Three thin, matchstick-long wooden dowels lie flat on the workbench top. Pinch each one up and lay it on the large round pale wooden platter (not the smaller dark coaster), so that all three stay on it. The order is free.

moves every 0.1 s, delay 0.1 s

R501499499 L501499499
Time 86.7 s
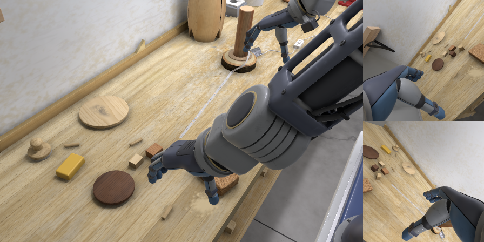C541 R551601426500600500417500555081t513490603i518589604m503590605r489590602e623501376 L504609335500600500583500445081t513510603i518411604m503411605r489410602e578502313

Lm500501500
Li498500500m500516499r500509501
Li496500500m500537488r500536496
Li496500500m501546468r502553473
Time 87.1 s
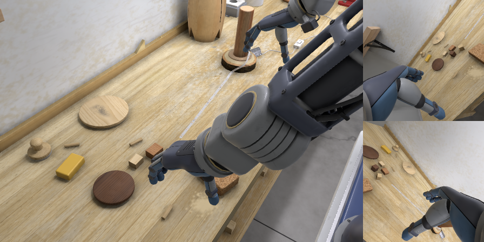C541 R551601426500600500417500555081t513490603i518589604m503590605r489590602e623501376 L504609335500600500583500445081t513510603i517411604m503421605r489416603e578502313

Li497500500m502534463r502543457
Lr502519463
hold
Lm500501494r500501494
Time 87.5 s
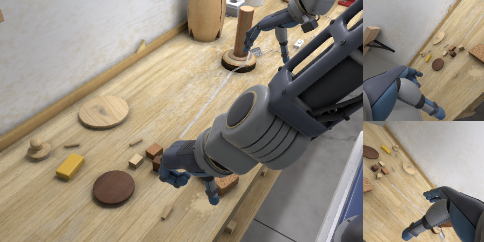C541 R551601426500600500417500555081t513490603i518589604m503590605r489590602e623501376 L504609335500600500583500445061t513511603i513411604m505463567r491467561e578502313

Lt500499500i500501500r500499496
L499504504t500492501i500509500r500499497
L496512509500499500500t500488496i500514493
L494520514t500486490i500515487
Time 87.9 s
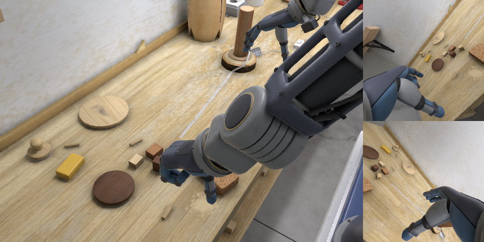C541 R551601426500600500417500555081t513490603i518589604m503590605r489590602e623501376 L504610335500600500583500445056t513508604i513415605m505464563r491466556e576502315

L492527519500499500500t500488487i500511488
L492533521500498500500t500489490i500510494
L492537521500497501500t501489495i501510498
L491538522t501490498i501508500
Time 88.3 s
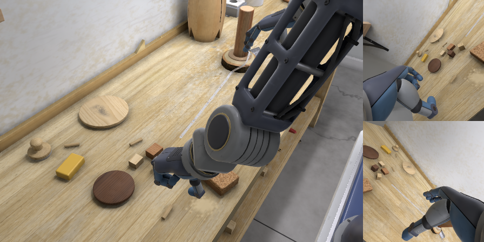C541 R551601426500600500417500555081t513490603i518589604m503590605r489590602e623501376 L500624345501600500585499447027t513489591i513435592m505464563r491466556e563507336

L491539522501498501500t501496500i501505500
L491539520501497500500t500499500i501504500
L492537519500497500500
L494533517t500498500
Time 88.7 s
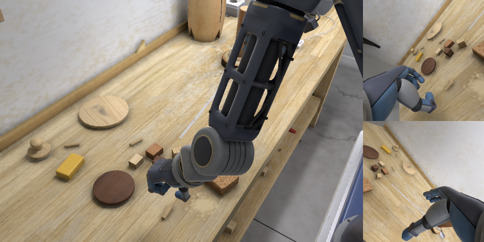C541 R551601426500600500417500555081t513490603i518589604m503590605r489590602e623501376 L496640353500600500587500450017t514483591i514442592m505464563r491466556e549522360

L495527513t500496500
L497517508501499500500t500499499i500502499
L500507503t500496498i500505498m500500498r500500498
Lt500499500i500501500m500500499r500500499
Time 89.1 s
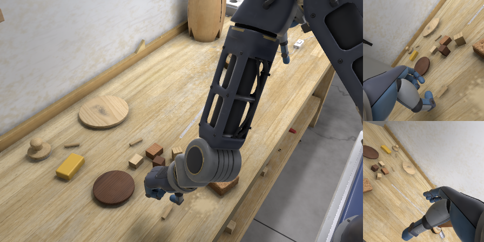C541 R551601426500600500417500555081t513490603i518589604m503590605r489590602e623501376 L494652359501600500588499452014t514480590i515444591m505464563r491466556e544535372

Lt500495499i500503499m500500499r500500498
Lt500500501i499497501m500500501r500500501
hold
hold
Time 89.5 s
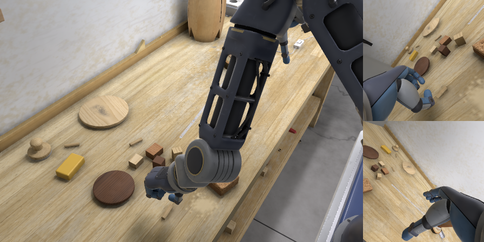C541 R551601426500600500417500555081t513490603i518589604m503590605r489590602e623501376 L494653359501600500588500452010t514477590i515445591m505464562r491466555e543536372

L501498499
hold
L500498499
hold
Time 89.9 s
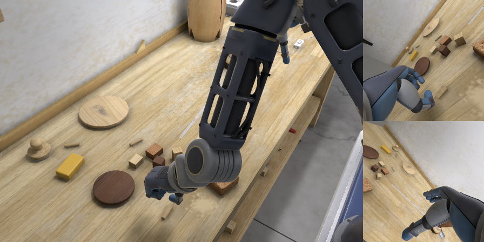C541 R551601426500600500417500555081t513490603i518589604m503590605r489590602e623501376 L494652359501600500588500452012t514478591i514443591m505464562r491466556e544535372

L501499499
L501501499
L501509500
L500517500
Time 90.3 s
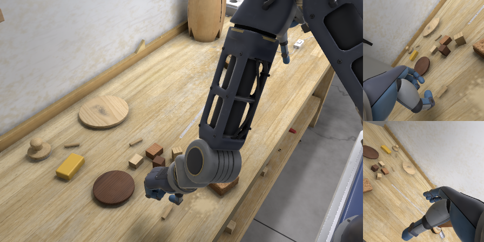C541 R551601426500600500417500555081t513490603i518589604m503590605r489590602e623501376 L493653359501600500588500452012t514478591i514443591m505464562r491466556e543536372

L500523499499499501500e489525513
L500525499
L500522500
L501518500
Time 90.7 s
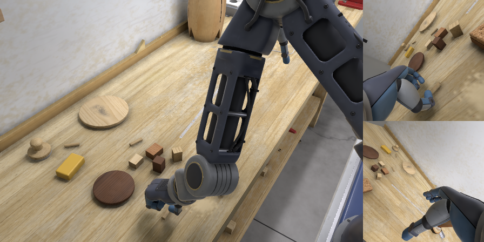C541 R551601426500600500417500555081t513490603i518589604m503590605r489590602e623501376 L493663359500600499588500452012t514478591i514443591m505464562r491466556e539546378

L501512500
L501507499
L501503499
hold
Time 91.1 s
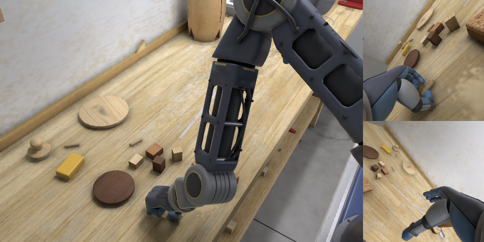C541 R551601426500600500417500555081t513490603i518589604m503590605r489590602e623501376 L493668359500600499588500453012t514478591i514443591m505464562r491466556e537553381

hold
L500500500
L500501500
L501502499
L501503499
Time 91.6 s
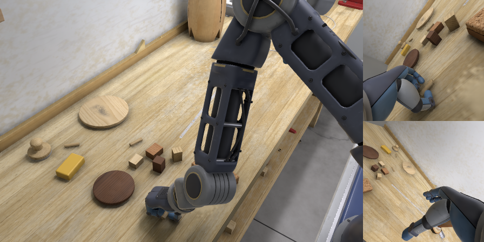C541 R551601426500600500417500555081t513490603i518589604m503590605r489590602e623501376 L493669359500600500588500452012t514478591i514443591m505464562r491466556e537554381

L501504499
L501499499i500500501
hold
hold
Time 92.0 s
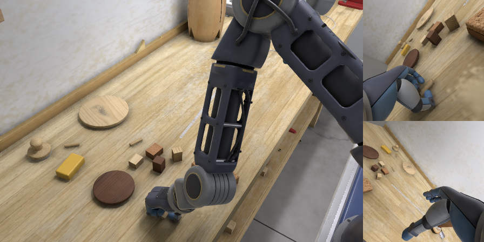C541 R551601426500600500417500555081t513490603i518589604m503590605r489590602e623501376 L493669359500600500588500453012t514478590i514443591m505464562r491466556e537554381

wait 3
Lt500495500i500505501
Li500505500
Li501505500
Li501505500
Lt501499500i501505500
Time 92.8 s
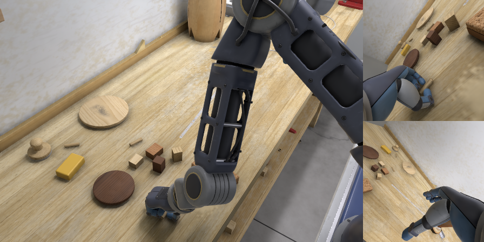C541 R551601426500600500417500555081t513490603i518589604m503590605r489590602e623501376 L493669359500600500588500453006t514474591i515448591m505464562r491466556e537554381

Lt500498500i500505500
Lt500498500i500505500
Lt500501500i499500500
Lt500499499i500501499r500500499
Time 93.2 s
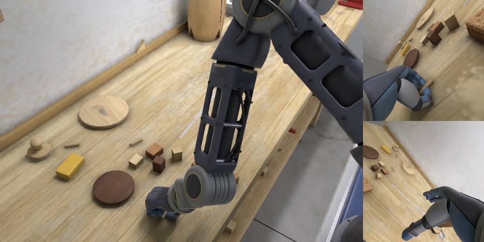C541 R551601426500600500417500555081t513490603i518589604m503590605r489590602e623501376 L493669359500600500588500453002t514473591i515452591m505464562r491466556e537554381

Lt501496497i501504497m500500498r500500497
Lt501494497i501505497m500500497
hold
Lt501494498i501505498m500500497r500500498
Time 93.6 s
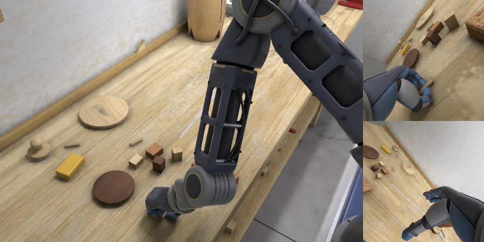C541 R551601426500600500417500555081t513490603i518589604m503590605r489590602e623501376 L493669359500600499588500453001t515472590i516454591m505464560r491466553e537554381

Lr500500498
Lm500500497r500500498
Li501506498r500500498
L501495500
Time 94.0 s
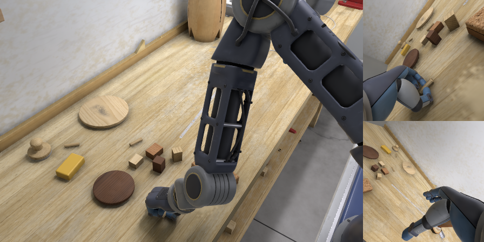C541 R551601426500600500417500555081t513490603i518589604m503590605r489590602e623501376 L493669359500600500588500452000t515471590i516454591m505464557r491466551e537554381

L501491500m500500498r500499498
L501484500
L499478503500501500500
L495473513500503500500m500499498r500499498
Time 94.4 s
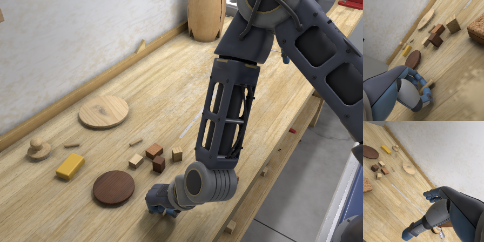C541 R551601426500600500417500555081t513490603i518589604m503590605r489590602e623501376 L493665359500600500588500453000t515471590i516454592m505464555r491465549e538550380

L489472524500504500500
L484479535500504500500e512479491
L481489544500505500500e506490496
L479495547500505500500
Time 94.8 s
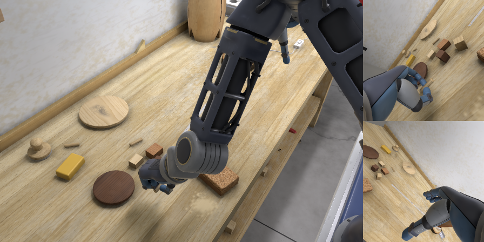C541 R551601426500600500417500555081t513490603i518589604m503590605r489590602e623501376 L488655370500600500585500448000t515471590i516454592m505463553r491464547e544539376

L478498548500505500500
L478499548500505500500
L479499548501505500500
L479499548501505500500e484509496
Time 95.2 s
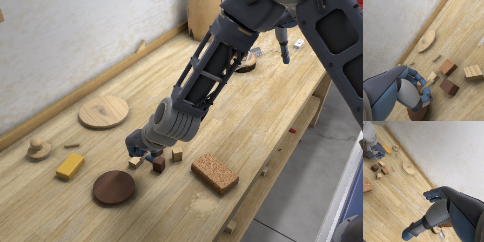C541 R551601426500600500417500555081t513490603i518589604m503590605r489590602e623501376 L480654388500600499581499442000t515471590i516454592m505463553r491464547e543540376

L479499547500505500500e479510492
L480500545500504500500e474512488
L481500544500504500500
L483499537501504501500i501506496
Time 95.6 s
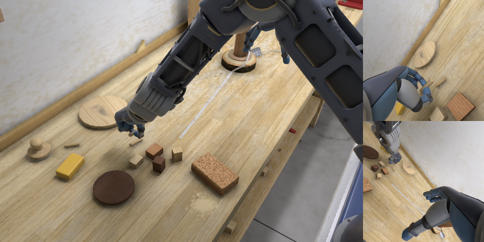C541 R551601426500600500417500555081t513490603i518589604m503590605r489590602e623501376 L469654412501600499577499436000t515471590i516454592m505463553r491464547e534545373

L486498529501503501500e462518470
L489498526501503500500
L488497526501503500500
L487499535500504500500
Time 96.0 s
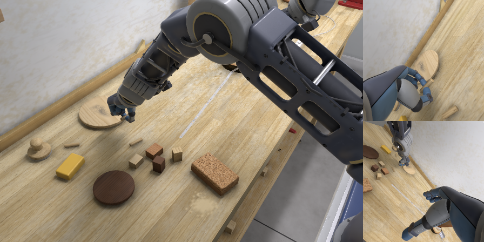C541 R551601426500600500417500555081t513490603i518589604m503590605r489590602e623501376 L462654427500600499573499432000t515471590i517454591m505463553r491464547e517553360

L482501543500504500500
L481505542501504500500
L484509538501504501500
L489514527501504501500
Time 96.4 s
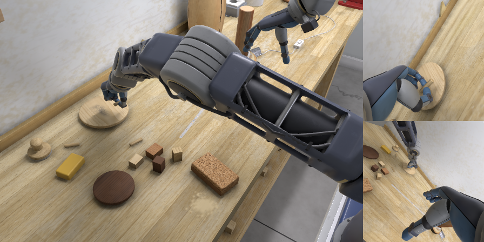C541 R551601426500600500417500555081t513490603i518589604m503590605r489590602e623501376 L455655444501600499569499428000t515471590i517454591m505463553r491464547e509574361

L494518514
L497512506
L500504502500501501500
hold
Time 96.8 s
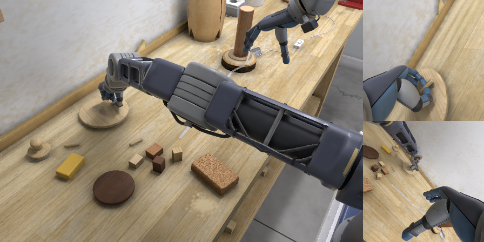C541 R551601426500600500417500555081t513490603i518589604m503590605r489590602e623501376 L451662451500600499567499426000t515471590i517454591m505463553r491464547e511591367

hold
L501498500501500500500
hold
L501499499
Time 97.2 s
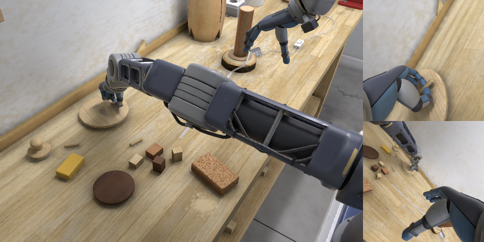C541 R551601426500600500417500555081t513490603i518589604m503590605r489590602e623501376 L451662452500600500566500425000t515471590i517454591m505463553r491464547e511591368

L501502499
L501504499
L501505500
L501504499t501497499i500504498
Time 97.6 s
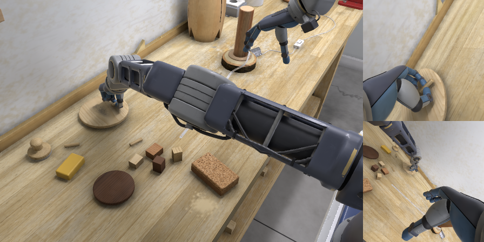C541 R551601426500600500417500555081t513490603i518589604m503590605r489590602e623501376 L451664452500600500566500425000t515471590i517454591m505463553r491464547e511592368

L501502499t500499500i500501500
L500500499t500502500i500498500
Lt500504500i500496500
Lt500507500i500490500m500500501r500501501
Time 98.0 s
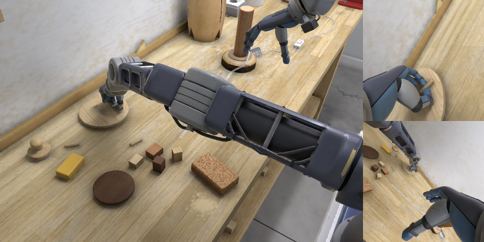C541 R551601426500600500417500555081t513490603i518589604m503590605r489590602e623501376 L451665452500600500566500425003t515473590i516453592m505463553r491464547e512593368

Lt499510500i498487500m500501505r500501504
Lt499505500i498488500m500501506r500501505
Li497491499m500501506r500501505
L501497499t500499500m500500505r500501504
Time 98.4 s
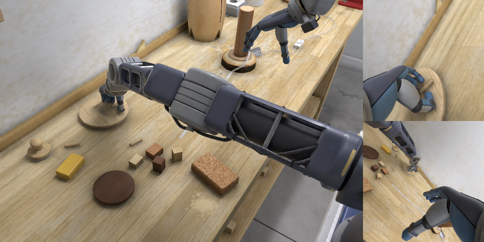C541 R551601426500600500417500555081t513490603i518589604m503590605r489590602e623501376 L451665452500600500566500425017t514481590i515440591m505464558r491465551e512593368

L501494499i498498500r500501503
L501487498i500503501r500500502
L503481496i500504501
L507478489t500497500i500504500r500500501
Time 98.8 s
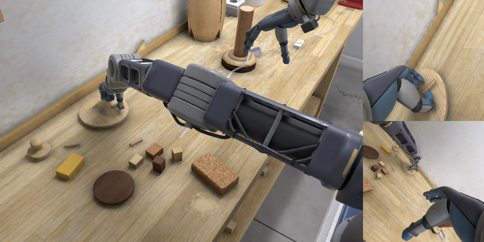C541 R551601426500600500417500555081t513490603i518589604m503590605r489590602e623501376 L451662452500600500566500425018t514481590i514437591m505464562r491466555e511591367

L512478477t500501500i500501500
L518482465t500498499i500502499m500500499r500500499
L523489457t500501500i500501500m500500501r501500500e502443476
L525495454t500499500i500503499m500500499e511446485
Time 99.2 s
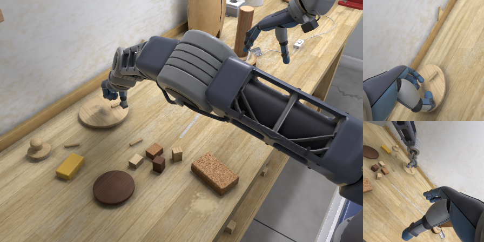C541 R551601426500600500417500555081t513490603i518589604m503590605r489590602e623501376 L456654442499600500566501425015t514480590i514441591m505464562r491466555e508571358

L525497453t500499501i500502501m500500501r500500501e519450493
L523498458499501499500t500499500i500502500e530457511
L519499468t500499500e536469526
L514498476
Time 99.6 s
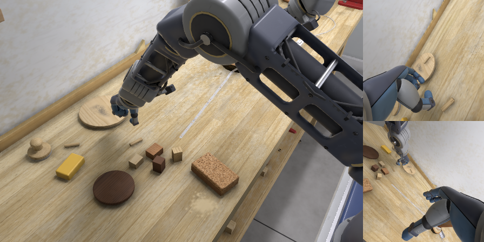C541 R551601426500600500417500555081t513490603i518589604m503590605r489590602e623501376 L466652423500600500566500425013t514479590i514443591m505464562r492466556e518548357

L509499484
L503499493
L501499498500500500500
hold
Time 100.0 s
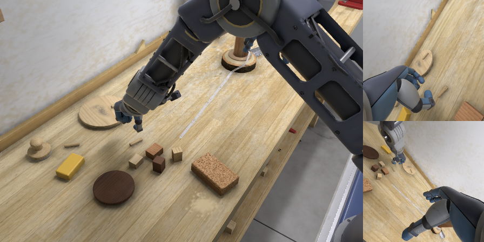C541 R551601426500600500417500555081t513490603i518589604m503590605r489590602e623501376 L469652416500600500566500425012t514478590i514443591m505464563r492466556e527543364

hold
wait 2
L501500500
hold
hold
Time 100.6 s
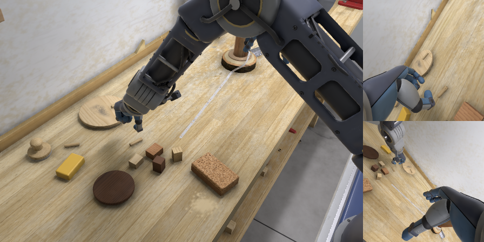C541 R551601426500600500417500555081t513490603i518589604m503590605r489590602e623501376 L469652416500600500566500425012t514478590i514443591m505464563r492466556e527543364

L501509499
L501518499
L501523500
L501525500
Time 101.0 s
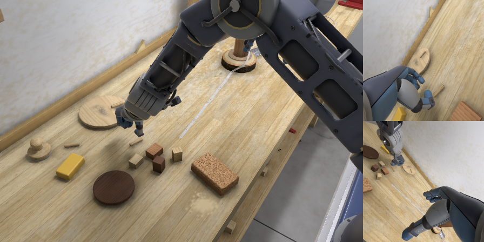C541 R551601426500600500417500555081t513490603i518589604m503590605r489590602e623501376 L469658416500600500566500425012t514478590i514443591m505464563r492466556e527546368

L501524500
L501520499
L501514499
L501508500
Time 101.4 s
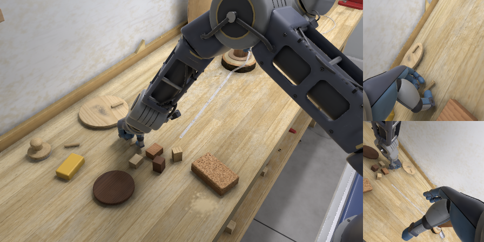C541 R551601426500600500417500555081t513490603i518589604m503590605r489590602e623501376 L470668416500600500566500425012t514478590i514443591m505464563r492466556e528555375

L500503499
L501501499500501500500
Lt500496500i500504501
L501500499500500500500
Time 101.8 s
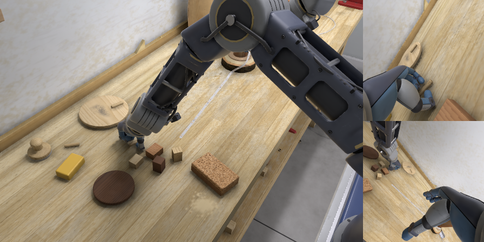C541 R551601426500600500417500555081t513490603i518589604m503590605r489590602e623501376 L469669416500600500565500424012t514478590i514444591m505464563r492466556e528557376

hold
Lt501497500i501504500
Li501504500
Li500504500
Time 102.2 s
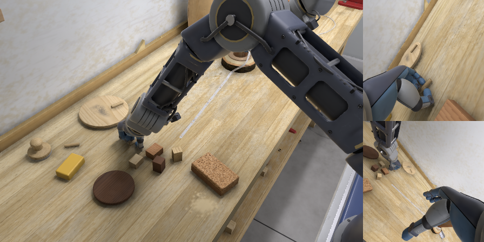C541 R551601426500600500417500555081t513490603i518589604m503590605r489590602e623501376 L469669416500600500565500424006t514474590i515448591m505464563r492466556e528557376

Lt500498500i500504501
Lt500498500i500504501
Lt500501500i500499500
Lt500499499i500501499m500500499r500500499
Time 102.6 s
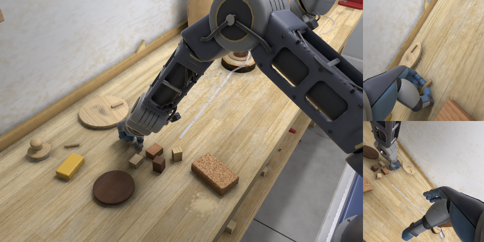C541 R551601426500600500417500555081t513490603i518589604m503590605r489590602e623501376 L469669416500600500565500424002t515472591i515452592m505464563r492466556e528557376

Lt501496498i501503498m500500498r500500498
Lt501494498i501505498m500500497r500500497
Lm500500497
L501500499t500495498i500505498m500500497r500500498
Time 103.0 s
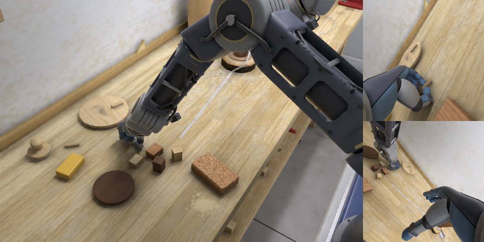C541 R551601426500600500417500555081t513490603i518589604m503590605r489590602e623501376 L469669416500600500565500424000t515471590i516453590m505464560r492466553e528557376

Lm500500497r500500498
Li501505498r500500498
Lt501495498m500500497r500500498
hold
L501496499m500500498r500500498e497497495
L501491499
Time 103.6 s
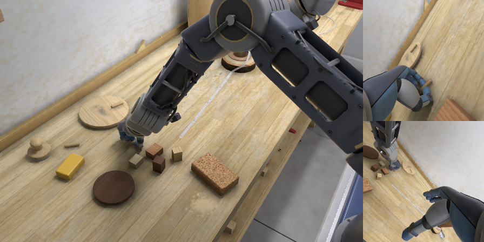C541 R551601426500600500417500555081t513490603i518589604m503590605r489590602e623501376 L469669416500600500565500424000t515471590i516453590m505464555r492466550e528557376

L500483500i501506498m500499498r500499498
L500478502
L497480504
L495486506
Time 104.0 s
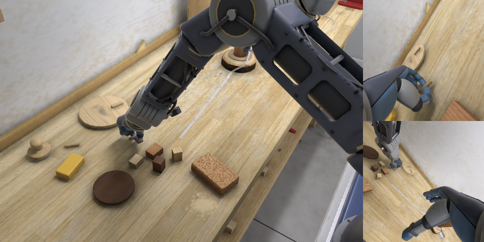C541 R551601426500600500417500555081t513490603i518589604m503590605r489590602e623502376 L469663416500600500565500424000t515471590i516453591m505463553r492465548e528552372

L494489507t501494498i501506497r500499499
L494490507
L495491508e477501473
L495490508e467505460
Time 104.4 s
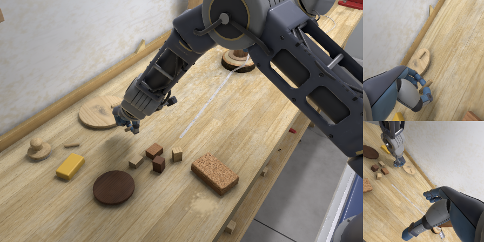C541 R551601426500600500417500555081t513490603i518589604m503590605r489590602e623502376 L467658420500600500565500424000t515471590i516453591m505463553r492464547e524550366

L489490513
L480491523
L478493526
L479500530
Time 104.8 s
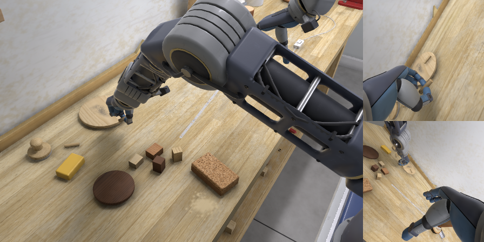C541 R551601426500600500417500555081t513490603i518589604m503590605r489590602e623502376 L461655426500600500565500424000t515471590i516453592m505463553r492464547e509558350

L476507533
L480514526
L489519515
L496515507
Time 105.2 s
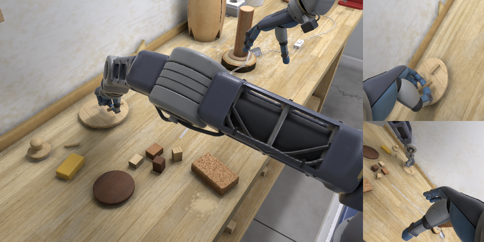C541 R551601426500600500417500555081t513490603i518589604m503590605r489590602e623502375 L452657438501600500565499424000t515471590i516453592m505463553r492464547e505578354

hold
L500499500
hold
hold
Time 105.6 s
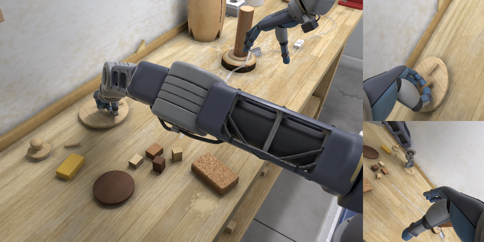C541 R551601426500600500417500555081t513490603i518589604m503590605r489590602e623502375 L450662441500600500565500424000t515471590i516453592m505463553r492464547e505583356

hold
L501502499
L501505499
L501506500
L501505500t501496498i501505497
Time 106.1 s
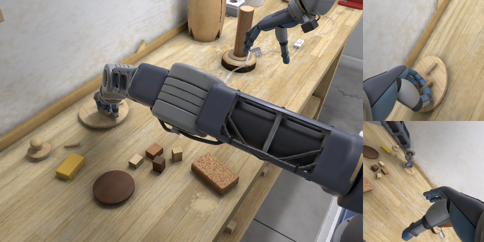C541 R551601426500600500417500555081t513490603i518589604m503590605r489590602e623502376 L450664441500600500565500424000t515471590i516453592m505463553r492464547e505584357

Lt500499499i500502499
L501500499t500501500i500499500
Lt500503500i500497500
Lt500505501i500495500
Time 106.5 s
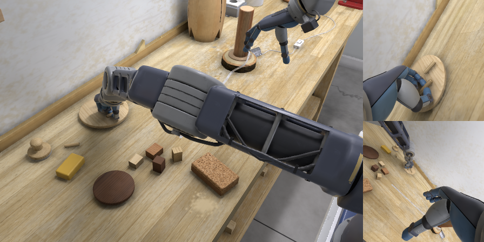C541 R551601426500600500417500555081t513490603i518589604m503590605r489590602e623502376 L450665441500600500565500424002t515472590i516453591m505463553r492464547e505585357

Lt499510501i498487500m500501504r500501504
Li498486500m500500505
Lt499508501i498488500m500500506r500500505
Lt499505499i498493499m500500505r500501505
